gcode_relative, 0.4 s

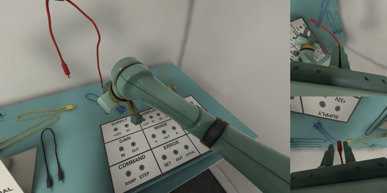R 507 77 186, 41 41 -81, -72 70 0, 25. L 496 105 499, 62 -13 -78, 74 -24 63, 2. Base. Head -7 45. Camera 200 -10 525, 70 -9 -71, -12 -99 0

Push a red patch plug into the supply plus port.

T1 G91 G1 X-1.5 Y-0.7 Z-1.6 A0.0 B0.0 C0.0 S0.0
T2 G91 G1 X-0.3 Y-0.5 Z-5.7 A0.5 B0.0 C-2.5 S0.0
